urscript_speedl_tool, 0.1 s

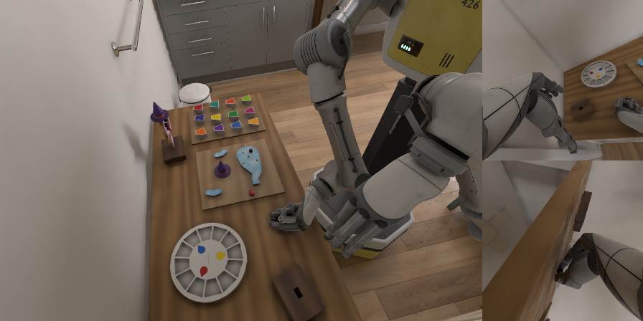R 55 678 326, -90 42 12, -13 0 -99, 1, tips 16 38 135, 17 64 136, 7 48 74, -11 45 65. L 182 411 191, 0 100 0, 85 0 52, 104, tips 9 10 133, 25 -112 135, 6 -113 135, -11 -113 131. Camera 689, -5 77 63, 100 7 0

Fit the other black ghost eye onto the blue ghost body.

speedl(in_tool([0.000, 0.000, 0.000, 0.00, 0.00, 0.00]), a=5) # right
rq_move(255) # right
set_thumb([0.000, 0.000, 0.000]) # right
set_index([0.000, 0.000, 0.000]) # right
set_middle([0.000, 0.000, 0.000]) # right
set_ring([0.000, 0.000, 0.000]) # right
speedl(in_tool([0.000, 0.000, 0.000, 0.00, 0.00, 0.00]), a=5) # left
rq_move(0) # left
set_thumb([0.000, 0.000, 0.000]) # left
set_index([0.000, 0.000, 0.000]) # left
set_middle([0.000, 0.000, 0.000]) # left
set_ring([0.000, 0.000, 0.000]) # left
